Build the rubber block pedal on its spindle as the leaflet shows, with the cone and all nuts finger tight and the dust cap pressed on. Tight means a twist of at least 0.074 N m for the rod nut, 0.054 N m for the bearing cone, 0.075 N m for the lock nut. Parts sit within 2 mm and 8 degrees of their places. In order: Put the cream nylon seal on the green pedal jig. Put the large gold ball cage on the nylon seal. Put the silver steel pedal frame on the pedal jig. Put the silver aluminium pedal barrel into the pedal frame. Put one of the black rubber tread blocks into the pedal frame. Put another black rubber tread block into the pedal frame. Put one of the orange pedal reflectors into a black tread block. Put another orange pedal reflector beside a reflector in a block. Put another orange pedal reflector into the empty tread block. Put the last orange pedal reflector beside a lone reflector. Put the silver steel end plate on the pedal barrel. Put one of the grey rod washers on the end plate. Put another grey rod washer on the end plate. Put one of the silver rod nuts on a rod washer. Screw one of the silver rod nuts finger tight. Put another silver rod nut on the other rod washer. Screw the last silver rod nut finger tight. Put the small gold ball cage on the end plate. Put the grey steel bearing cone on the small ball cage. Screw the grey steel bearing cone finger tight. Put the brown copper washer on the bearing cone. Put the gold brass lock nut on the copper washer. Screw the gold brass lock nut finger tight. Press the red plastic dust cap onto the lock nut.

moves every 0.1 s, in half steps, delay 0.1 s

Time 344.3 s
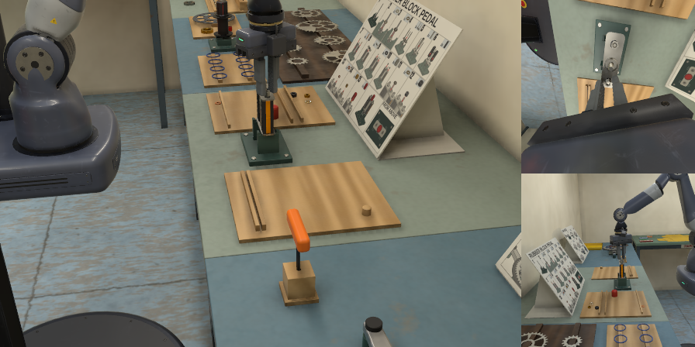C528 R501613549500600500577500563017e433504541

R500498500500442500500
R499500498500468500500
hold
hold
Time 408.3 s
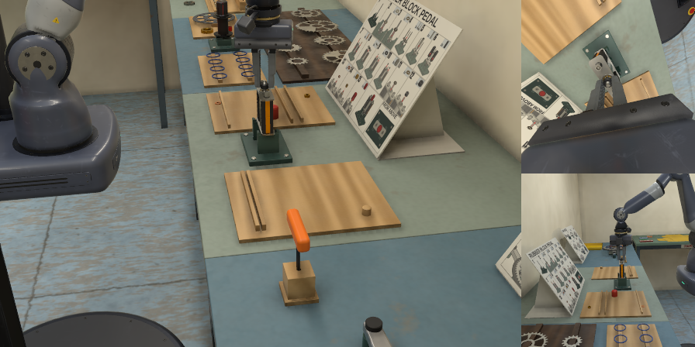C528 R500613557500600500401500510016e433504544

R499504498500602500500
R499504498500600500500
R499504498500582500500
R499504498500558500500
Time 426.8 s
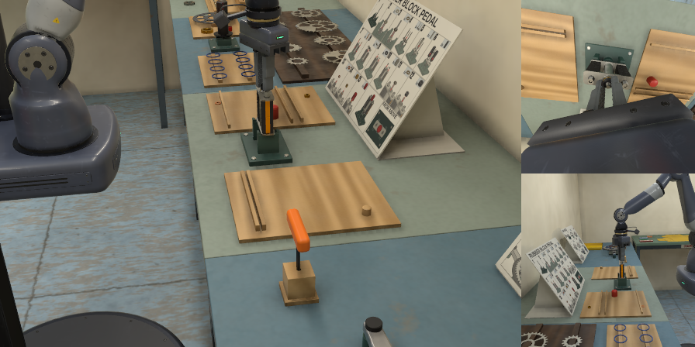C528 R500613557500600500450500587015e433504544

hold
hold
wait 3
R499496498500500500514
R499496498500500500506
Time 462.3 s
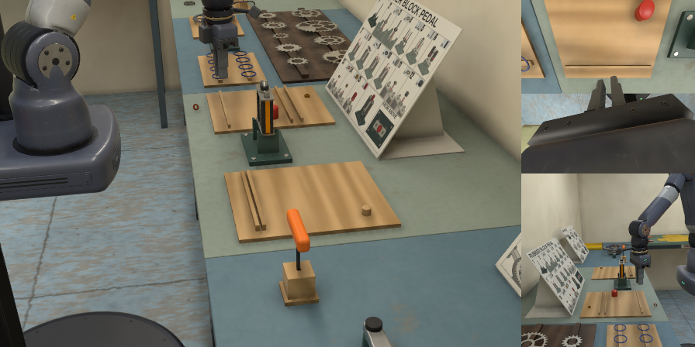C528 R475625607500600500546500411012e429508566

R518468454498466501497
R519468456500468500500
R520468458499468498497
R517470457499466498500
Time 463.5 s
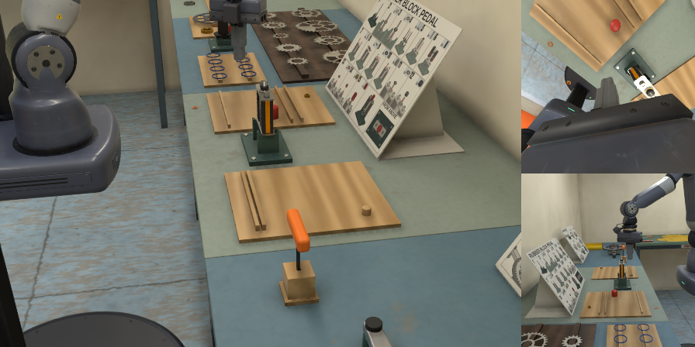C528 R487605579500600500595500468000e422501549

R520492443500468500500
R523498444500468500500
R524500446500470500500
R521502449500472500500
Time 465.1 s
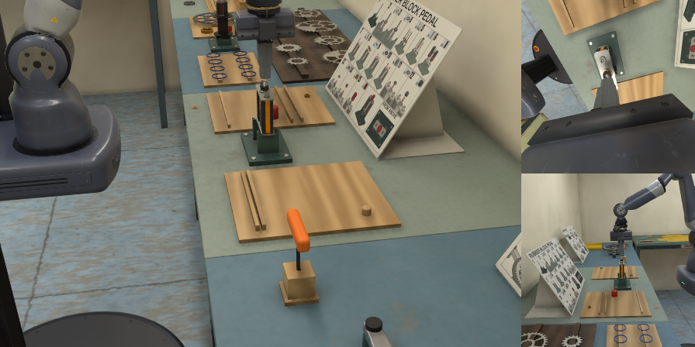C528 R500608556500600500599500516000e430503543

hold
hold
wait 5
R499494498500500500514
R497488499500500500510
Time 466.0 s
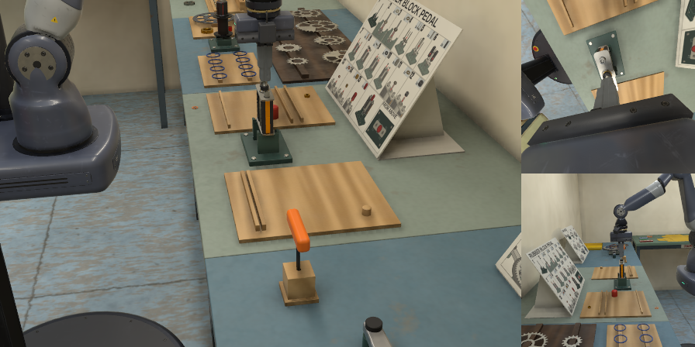C528 R500609556500600500599500516000e431503543

R490484507
R482482517500500500509
R472490531
R461500543500500500513
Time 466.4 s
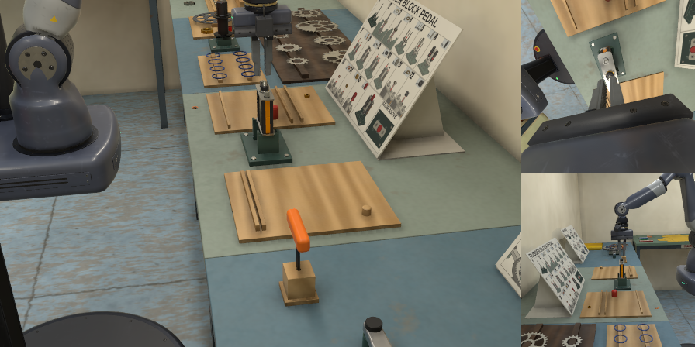C528 R498606558500600500599500516010e428502543

R451506552
R448510559501500502514
R446518563
R444526567
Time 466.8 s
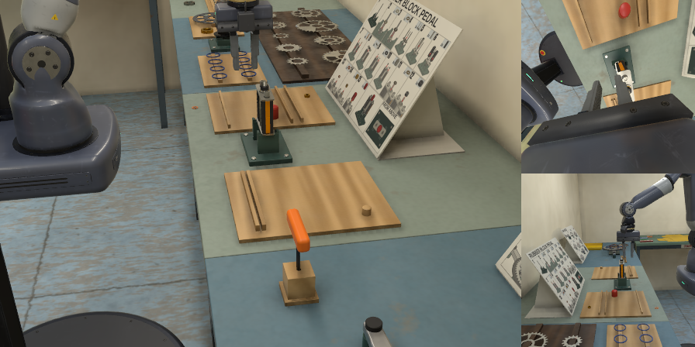C528 R489607569500600500599500516027e423501546

R449530568
R455532566
R456534568
R456536568
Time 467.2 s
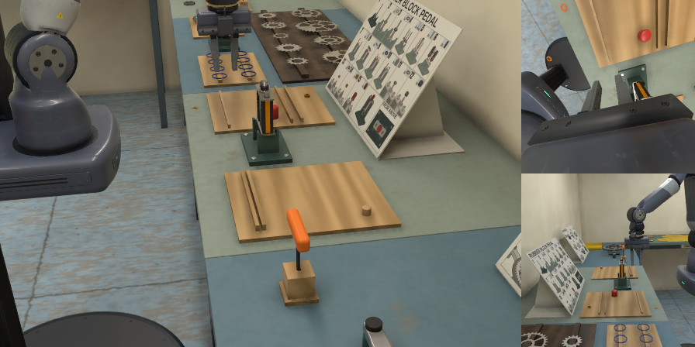C528 R478613584500600500599500516027e421501551

R457536565
R456536563
R457536565
R460536566
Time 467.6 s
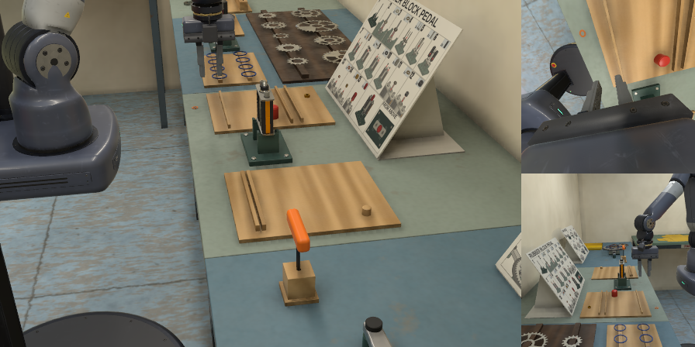C528 R468621599500600499599500516027e423503560

R462534562
R466532557
R473532542
R480536531
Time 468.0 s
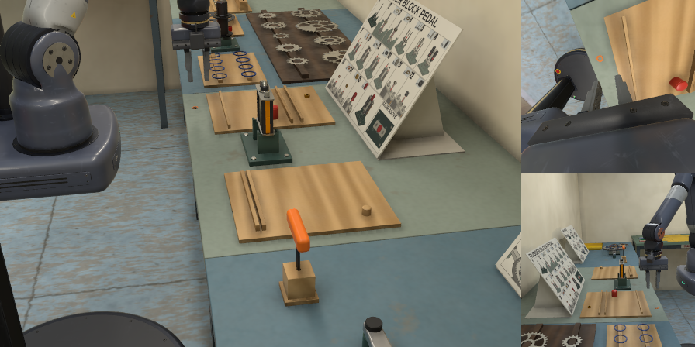C528 R460629613500600499599500516027e424507570

R487538516
R492538506
R497534499
R501528497
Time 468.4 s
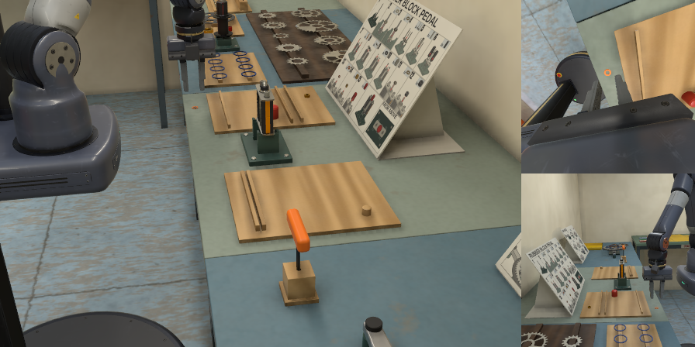C528 R456638618500600500599500516027e426512577

R501520497
R501514497
R499512496
R499510496
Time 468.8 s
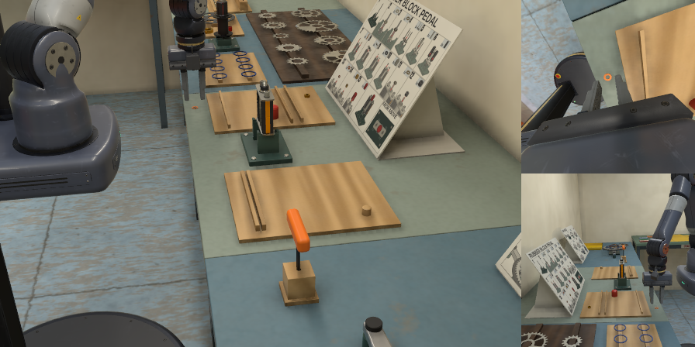C528 R457643618500600500599500516027e429514580

R499508498
R499508498
R499506498
R499504498
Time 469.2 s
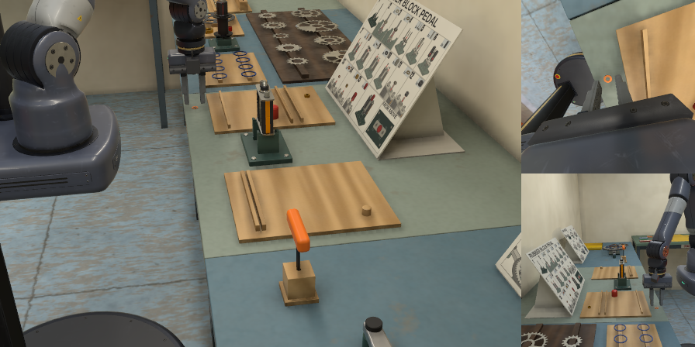C528 R456645618500600500599500516027e430515581

hold
hold
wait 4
R500500500
R500502500
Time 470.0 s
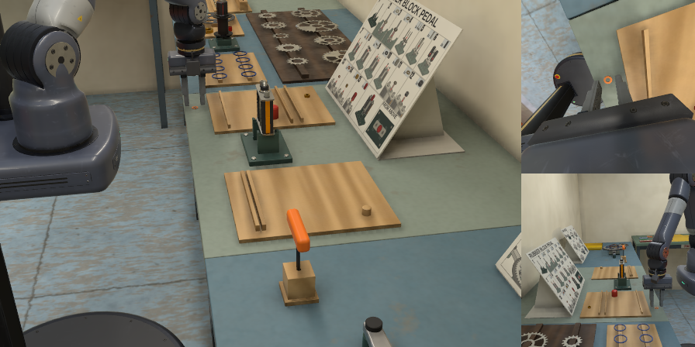C528 R456646618500600500599500516027e430516582

R499506498
R499508496
R499508496
R501506497
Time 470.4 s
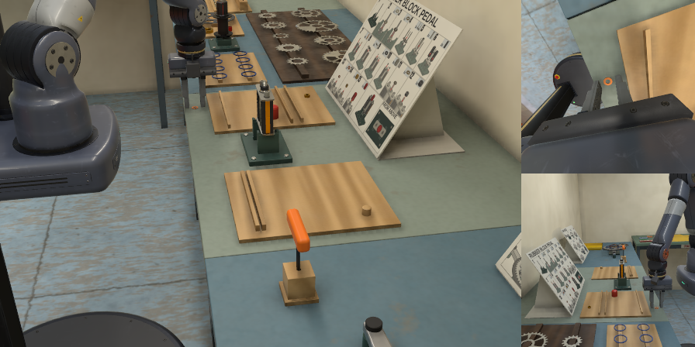C528 R456648618500600500599500516027e430516583

R499506498
R499504498
R497502499
hold
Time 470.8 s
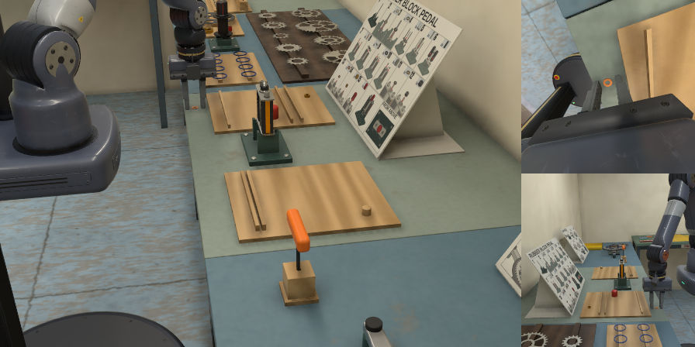C528 R457649618500600500599500516027e431517583

R498502501500500500500
hold
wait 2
R499502498500500500497
hold
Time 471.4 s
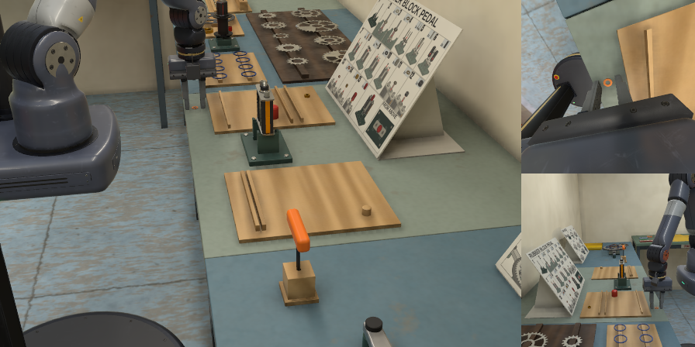C528 R456649618500600500599500516027e431517584

R500502500500500500497
hold
R499502498500500500497
hold
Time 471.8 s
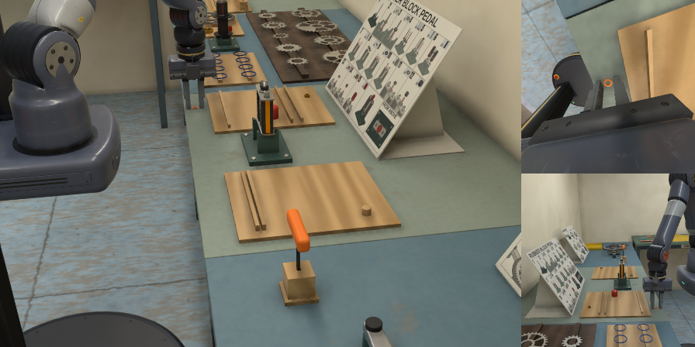C528 R456649618500600499599500516021e431517584

R499502498500500500497
hold
R499502498500500500497
hold
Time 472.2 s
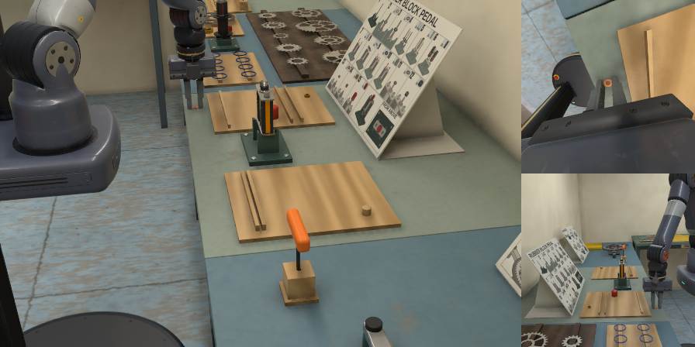C528 R456649618500600499599500516015e431517584

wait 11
R499500498
R499496498
R499494498
R499492498
R499490498
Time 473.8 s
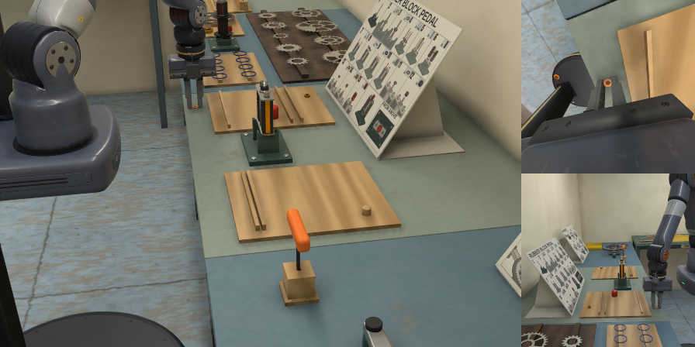C528 R456648618500600499599500516014e431517583

R499490498
R501492497
R499494498
R499494498
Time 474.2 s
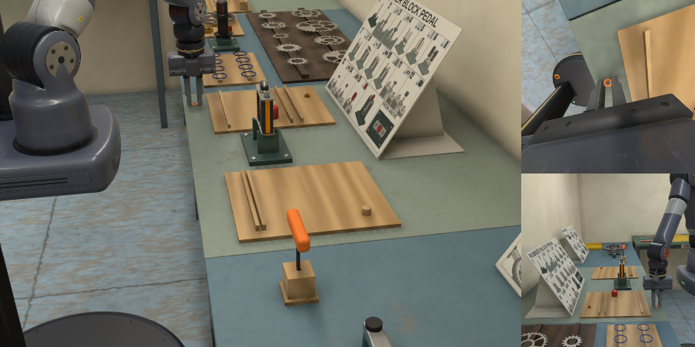C528 R456647618500600499599500516014e430516582

hold
hold
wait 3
R502494499
R506488498
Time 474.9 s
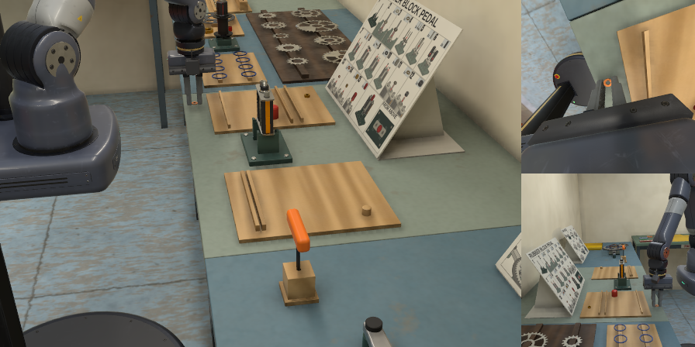C528 R456646618500600499599500516014e429516582

R511478495
R517470493
R524460489
R528454481
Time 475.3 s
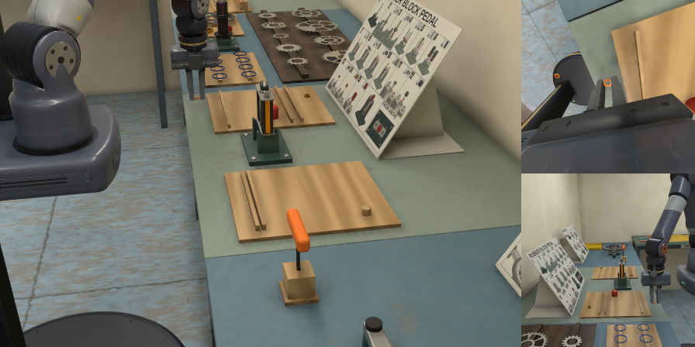C528 R459642618500600499599500516014e429514579

R532452469
R536454457
R540454449
R541456446
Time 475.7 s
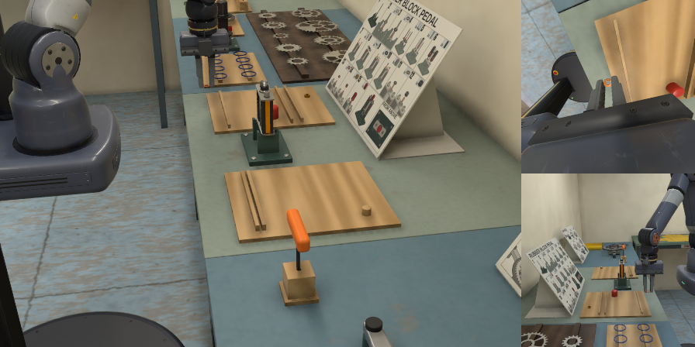C528 R466632612500600500599500516014e428509571

R539456447
R536456447500500500500
R538456448
R537458451
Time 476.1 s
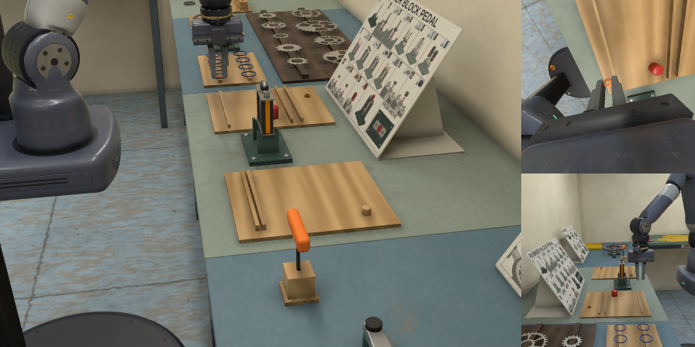C528 R475622600500600500599500516014e427505561

R534458450
R534456450
R537456451
R536460454
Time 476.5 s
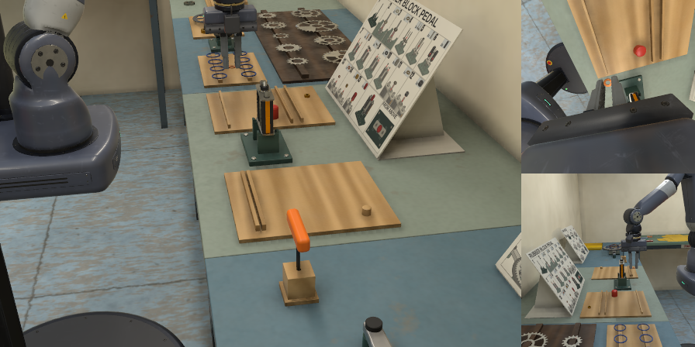C528 R483612589500600500599500516014e425503554

R533466456
R530474458
R523482463
R515490466
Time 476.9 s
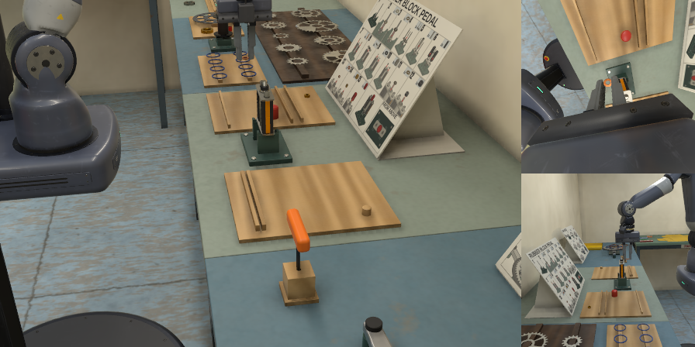C528 R490605580500600500599500516014e425502550

R512498468
R512502468
R512502468
R511502466
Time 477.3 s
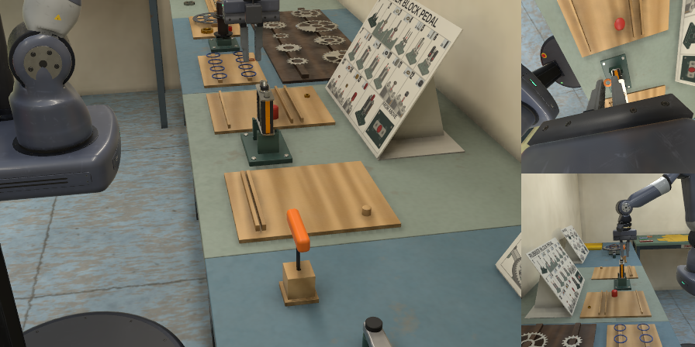C528 R494604573500600500599500516014e426502548

R511500466
R510500464
R510500464
R511502466
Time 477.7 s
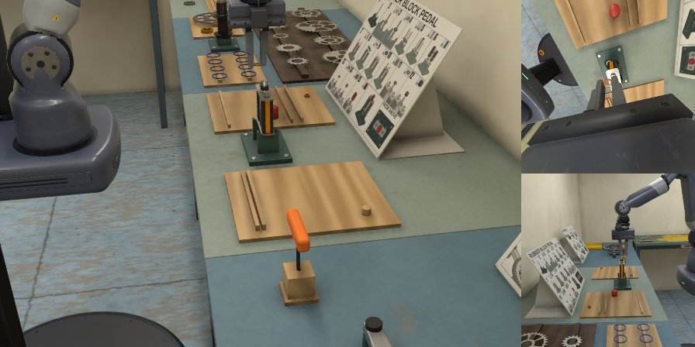C528 R496604565500600500599500516014e427502546

R510502469
R510502472
R507502478
R504504485
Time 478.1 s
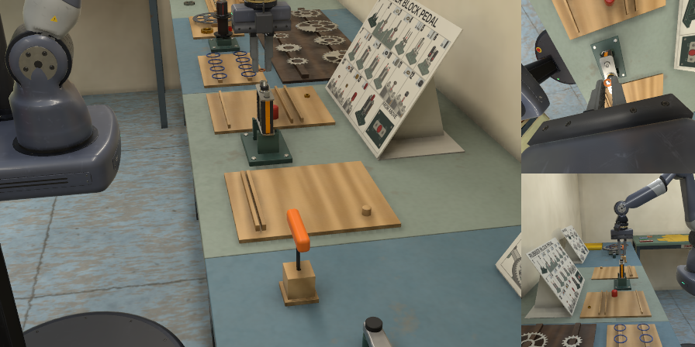C528 R499605559500600500599500516014e428502544

R502506492
R499508496
R499510498
R497508499
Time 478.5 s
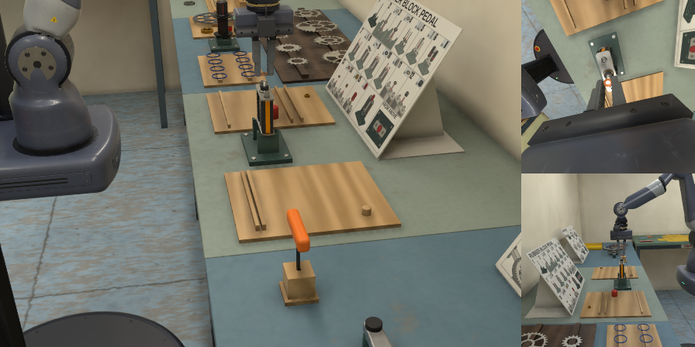C528 R500606557500600500599500516014e429503543

R498506501
R500506500
R501506497
hold
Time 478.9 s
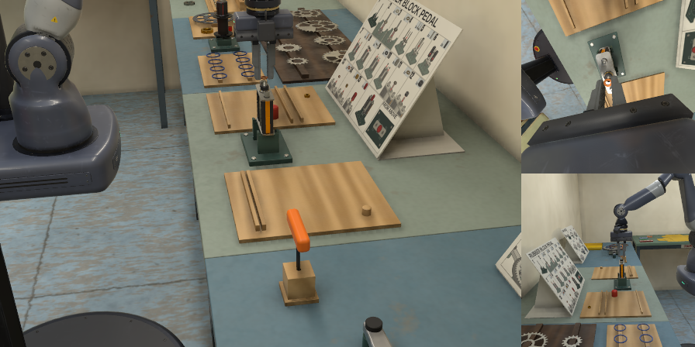C528 R500608557500600500599500516014e430503543

R499500498
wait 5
R500500500
hold
R499502498
hold
hold
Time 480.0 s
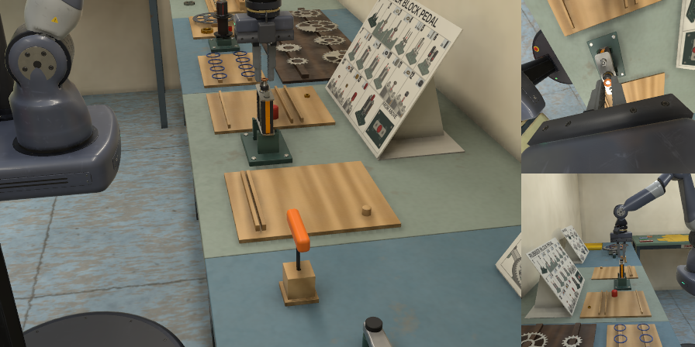C528 R500609557500600500599500516014e431503543

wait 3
R499500498
hold
R499502498
hold
R499502498
hold
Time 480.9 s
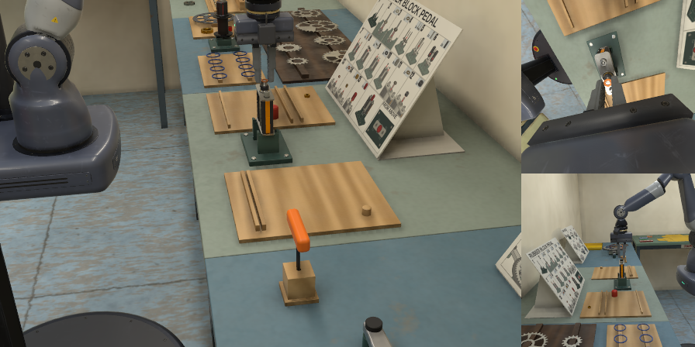C528 R500610557500600500599500516014e431503543

R497502499
hold
hold
hold
